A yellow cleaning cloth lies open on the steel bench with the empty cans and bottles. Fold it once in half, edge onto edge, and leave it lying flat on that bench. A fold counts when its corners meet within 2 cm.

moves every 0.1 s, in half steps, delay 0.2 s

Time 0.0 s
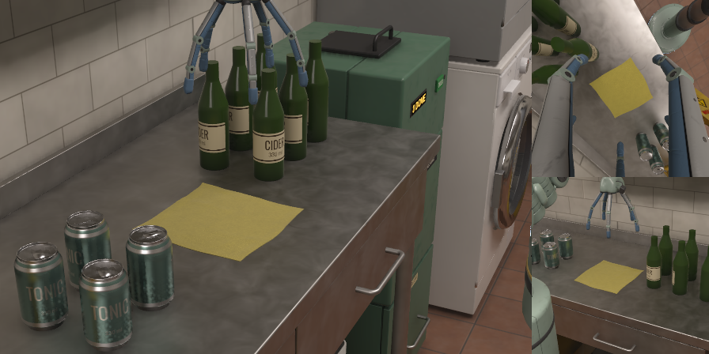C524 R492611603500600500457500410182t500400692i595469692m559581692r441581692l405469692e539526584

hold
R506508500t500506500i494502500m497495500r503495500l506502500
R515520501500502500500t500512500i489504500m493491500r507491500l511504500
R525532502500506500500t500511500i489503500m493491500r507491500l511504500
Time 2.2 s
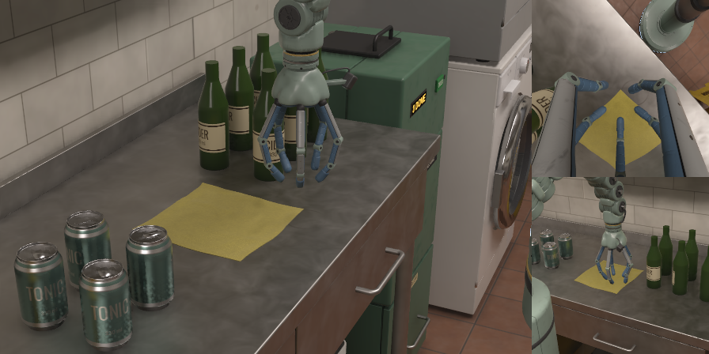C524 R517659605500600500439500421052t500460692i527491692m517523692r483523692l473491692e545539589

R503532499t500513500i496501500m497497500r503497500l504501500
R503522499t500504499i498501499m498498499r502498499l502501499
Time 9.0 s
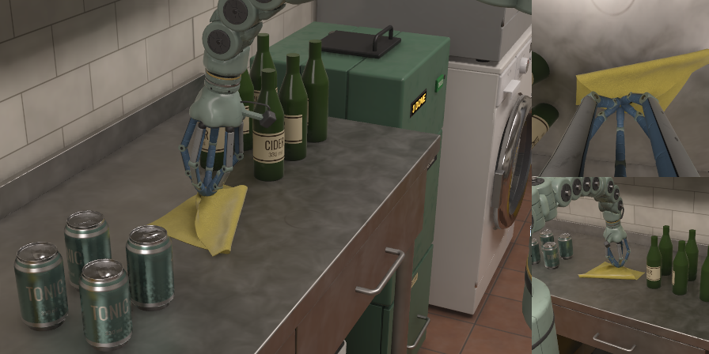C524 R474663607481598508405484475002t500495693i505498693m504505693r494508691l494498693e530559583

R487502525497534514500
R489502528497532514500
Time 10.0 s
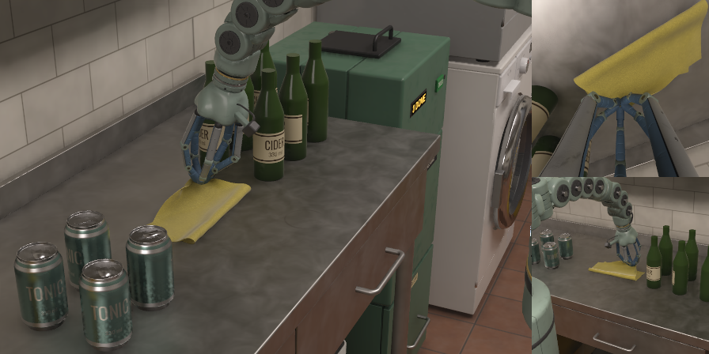C524 R473663620473595514411470533001t500495693i505498693m504505693r494508691l494498693e533561588

R524502510489532494500
R520510511492532497500
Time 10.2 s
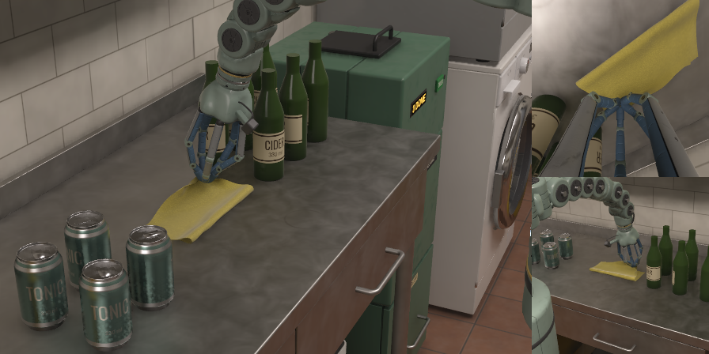C524 R476663621475596512415472544001t500495693i505498693m504505693r494508691l494498693e534560588

R513516513494530498500
R507512511498518499500
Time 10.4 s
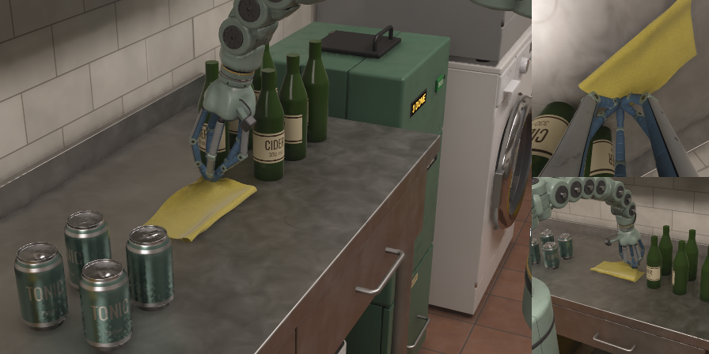C524 R478664622478597512420475555001t500495693i505498693m504505693r494508691l494498693e534561589

R501504504500506500500
hold
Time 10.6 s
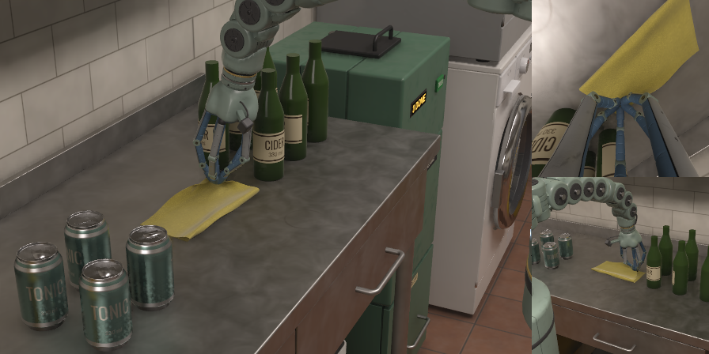C524 R479666623480597512425476561001t500495693i505498693m504505693r494508691l494498693e533563589

hold
hold
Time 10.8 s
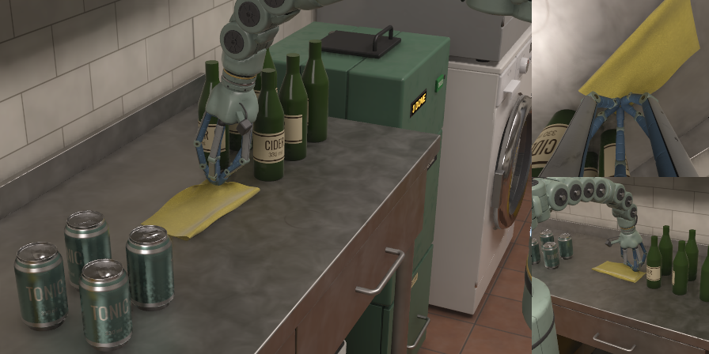C524 R479666623479597513425476562001t500495693i505498693m504505693r494508691l494498693e533563589

hold
Ri459513474
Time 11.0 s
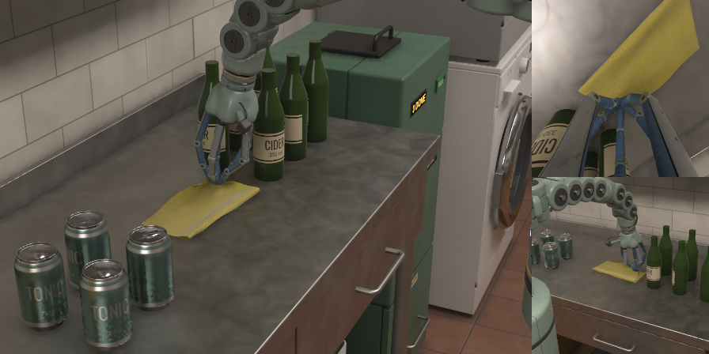C524 R479666623479597513425476562001t500495693i505498693m504505693r494508691l494498693e533563589

Rt500522487i470510482m481473481r517476484l531510481
Rt500502495i493502494m495493493r505493495l508503493
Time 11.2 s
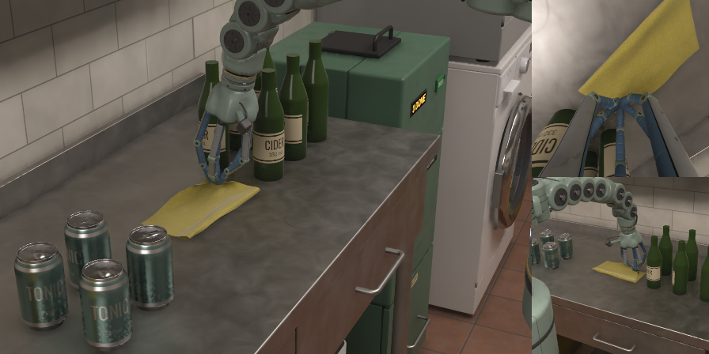C524 R479666623479597513425476561001t500495693i505498693m504505693r494508691l494498693e533563589

Rt500489499i510497499m506508498r496505500l491497498
Rt500487500i513496500m507510499r495507501l488496499
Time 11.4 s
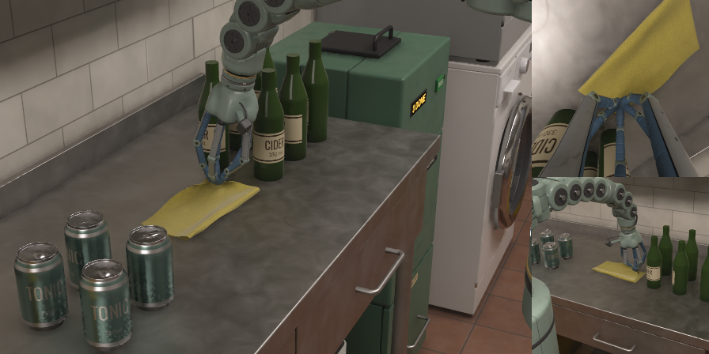C524 R479666623479597513425476561002t500494692i505498692m504505693r494508691l493498692e533563589

Ri512496500m508511500r494508501l488496500
Rt500496500i505498500m503505500r497504500l495498500
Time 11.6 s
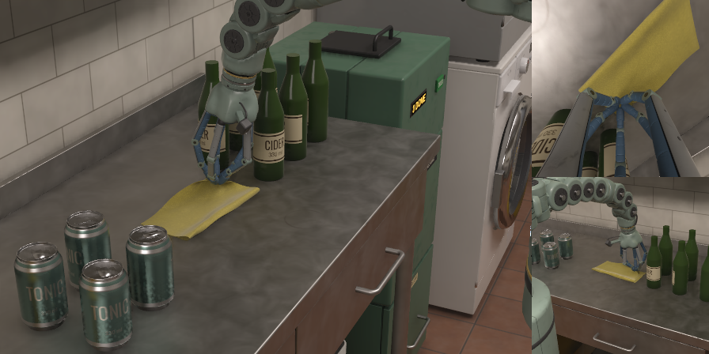C524 R479666623479597513425476562020t500483692i515495692m509513691r491513691l485495691e533563589

Rr499501500
Rm499499500
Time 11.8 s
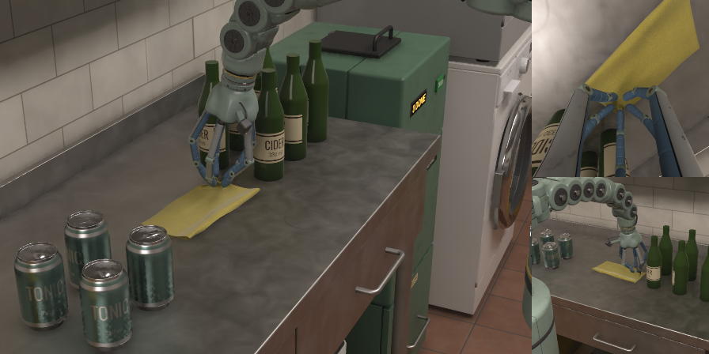C524 R479666623479597513425476562026t500482692i519494691m512516691r489516691l481494691e533563589

Ri499500500
hold
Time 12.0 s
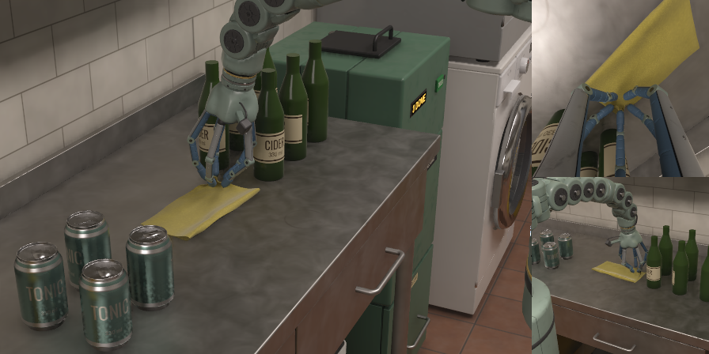C524 R479666623479597513425476562025t500482691i518494691m511515691r489515691l482494691e533563589

hold
R500502500502500501500
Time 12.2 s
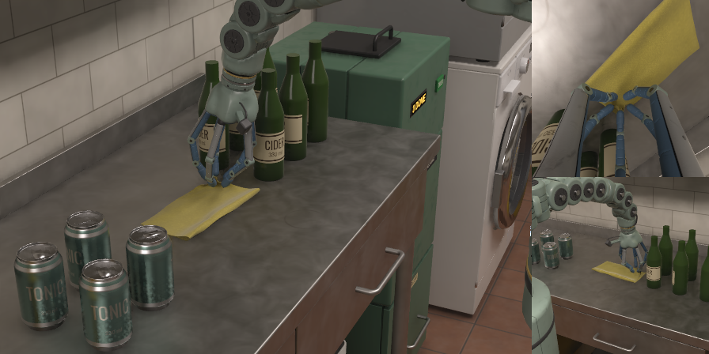C524 R479666623479597513425476562025t500482691i518494691m511515691r489515691l482494691e533563589

R498502499514502503500
R496504494526504504500
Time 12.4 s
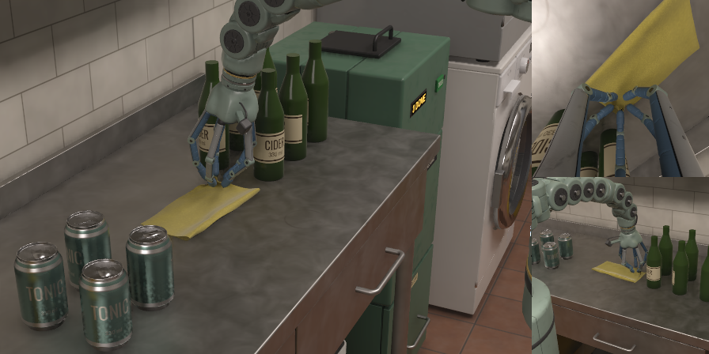C524 R479666624479597514425474561025t500482691i517494691m511515691r489515691l482494691e533563589

R496506488532504504500
R494506487534502505500
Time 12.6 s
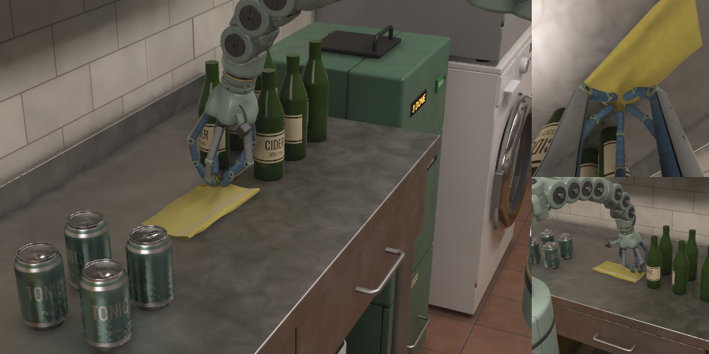C524 R478666624478595522426469560025t500482691i517494691m511515691r489515691l482494691e533561584

R492506487535502508500
R490506486535502508500
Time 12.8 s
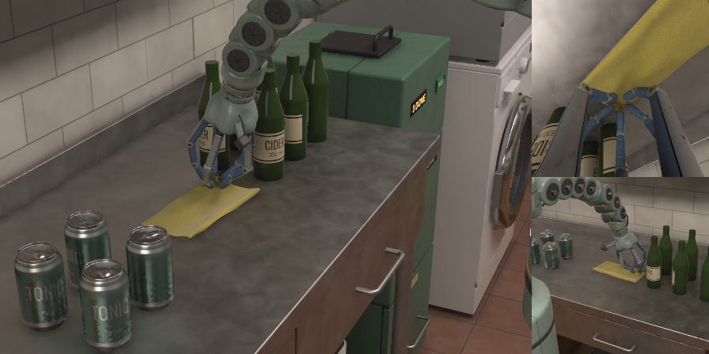C524 R478666624477591533427461557025t500482691i517494691m511515691r489515691l482494691e532562577

R494510487534502507500
R497506495534504505500
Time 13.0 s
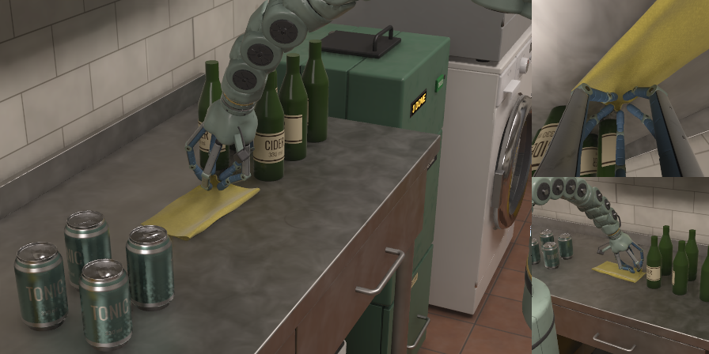C524 R476667623474586544429452552025t500482691i517494691m511515691r489515691l482494691e532565568

R496502507524504504500
R492500516512502502500
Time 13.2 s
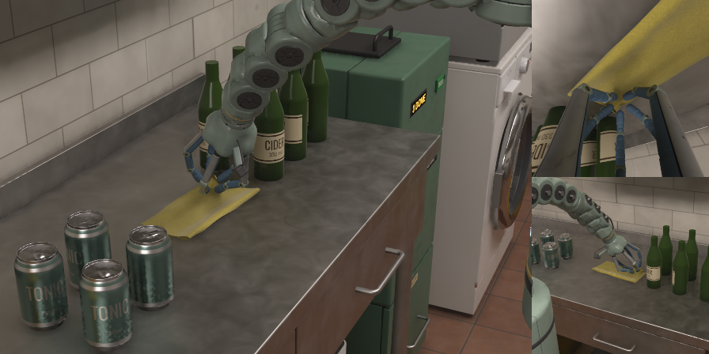C524 R476667623472579555431444545025t500482691i517494691m511515691r489515691l482494691e532571559

R497508516
R500510506
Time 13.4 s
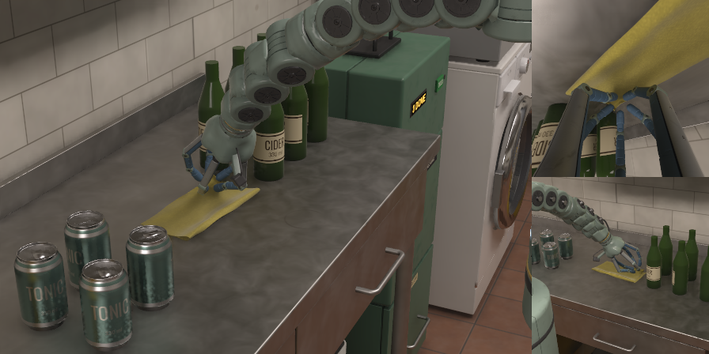C524 R475667624472577557431443545025t500482691i517494691m511515691r489515691l482494691e532574557

R500506500
R501500504
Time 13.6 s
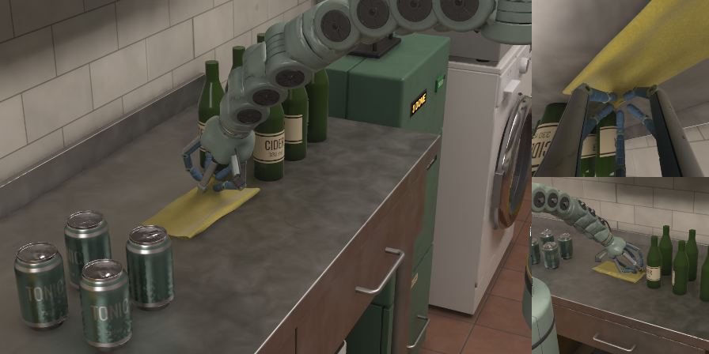C524 R475668625473577557431443544025t500482691i517494691m511515691r489515691l482494691e531575557

R498488506
R497480509
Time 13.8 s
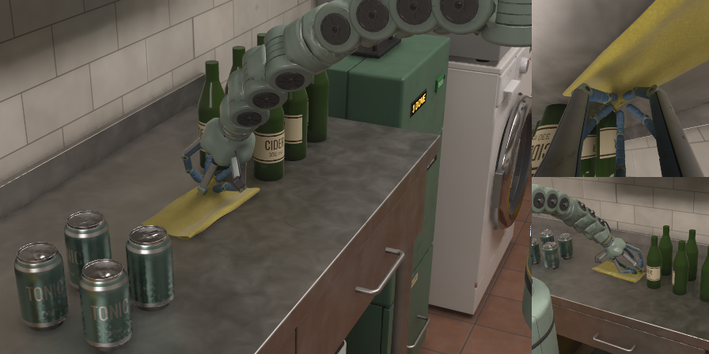C524 R475668625473577557431442544025t500482691i517494691m511515691r489515691l482494691e531575557

R496484520
R496498526
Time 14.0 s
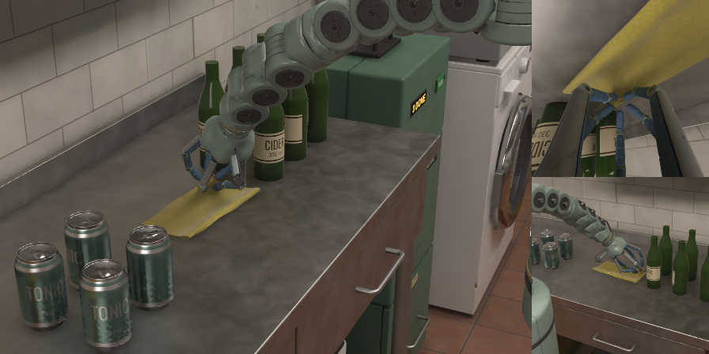C524 R475666626472577557431442544025t500482691i517494691m511515691r489515691l482494691e531574558

R497512522
R499520510
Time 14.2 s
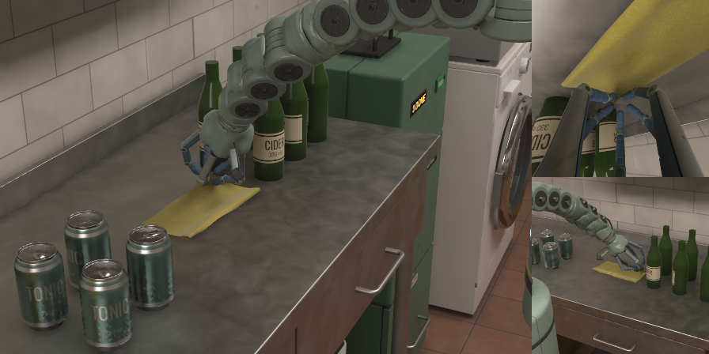C524 R474666629473577558431442544025t500482691i517494691m511515691r489515691l482494691e531573560

R499516502
R499504502
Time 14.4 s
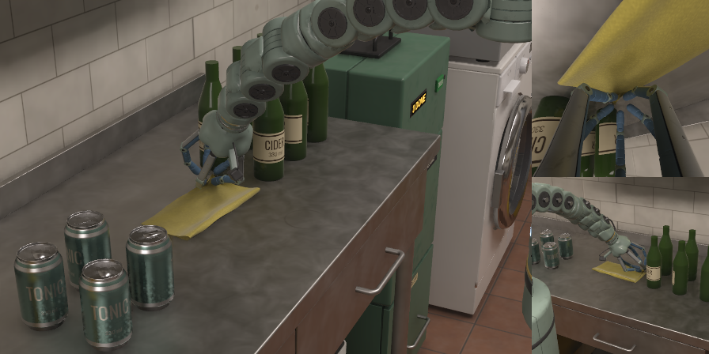C524 R474668630473577558431443544025t500482691i517494691m511515691r489515691l482494691e530575561

R498488506
R496478511
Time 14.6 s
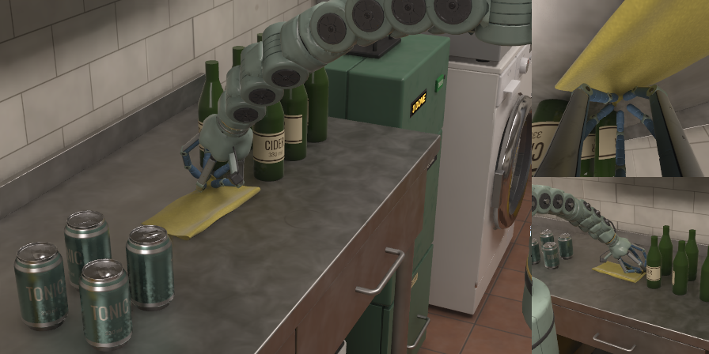C524 R474668630473577558431443544024t500483691i517494691m511515691r489515691l482494691e530576561

R494484519
R494498525
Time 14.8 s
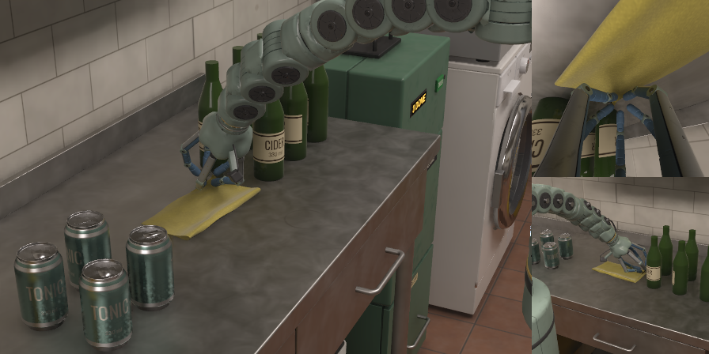C524 R473665631472577558431442544025t500482691i517494691m511515691r489515691l482494691e530574562

R496514520
R499520510
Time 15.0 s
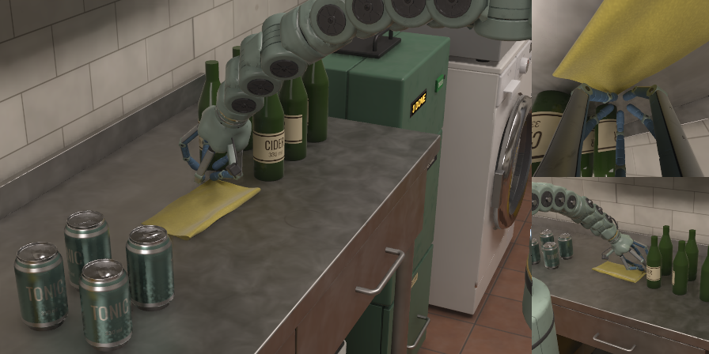C524 R473666634473577558431442544025t500482691i517494691m511515691r489515691l482494691e530574565

R500516500
R499510497
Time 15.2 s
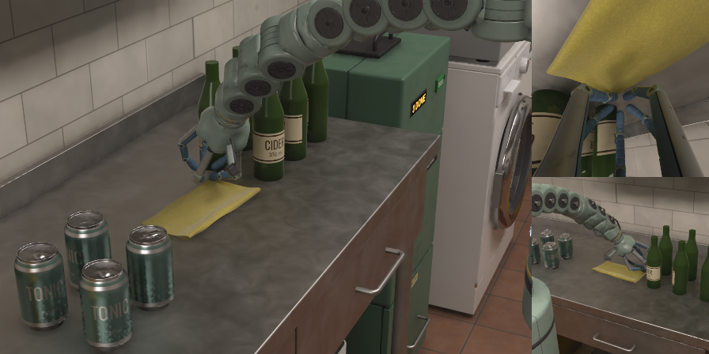C524 R473668635473577558431443544025t500482691i517494691m511515691r489515691l482494691e530576566

hold
hold
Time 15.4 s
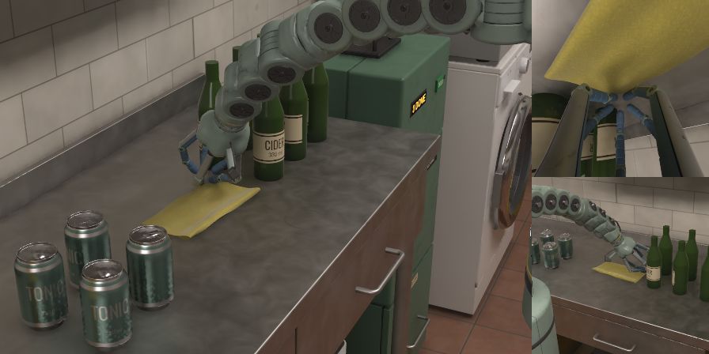C524 R472669635473577558431442544024t500484691i517494691m511515691r489515691l482494691e529577566

Rt500497501
hold
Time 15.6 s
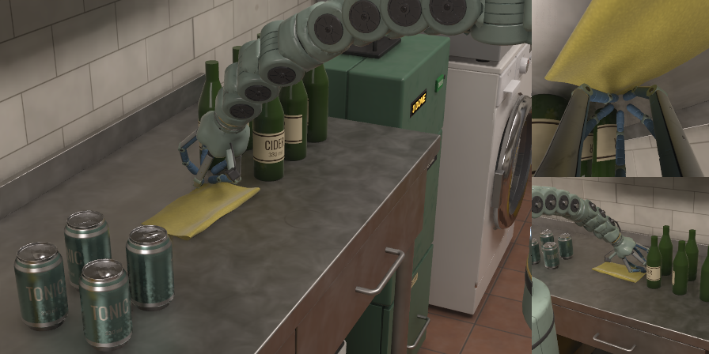C524 R472669635473577558431442544023t500484690i517494691m511515691r489515691l482494691e529577566

hold
R503488499496500499500t500489501i506498500m503505500r497505500l495498500
